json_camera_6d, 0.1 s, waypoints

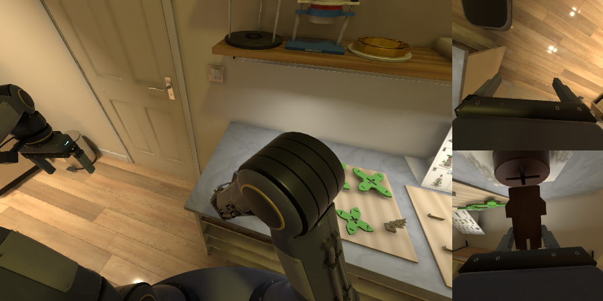R 135 80 651, 61 -30 73, -77 -45 45, 54. L -472 57 532, 0 71 71, -100 2 -2, 110. Base. Camera 1521, 0 -70 -71
{"right": {"position": [0.135, 0.080, 0.651], "rotation": [-0.194, 0.839, 0.508, -0.767, -0.452, 0.455], "gripper": 0.054}, "left": {"position": [-0.472, 0.057, 0.532], "rotation": [0.025, 0.709, -0.705, -1.000, 0.017, -0.018], "gripper": 0.110}, "base": [0.000, 0.000, 0.000]}

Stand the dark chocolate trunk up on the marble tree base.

{"right": {"position": [0.135, 0.084, 0.654], "rotation": [-0.197, 0.840, 0.505, -0.769, -0.452, 0.452], "gripper": 0.049}, "left": {"position": [-0.472, 0.057, 0.532], "rotation": [0.025, 0.710, -0.704, -1.000, 0.017, -0.019], "gripper": 0.110}, "base": [0.000, 0.001, 0.000]}
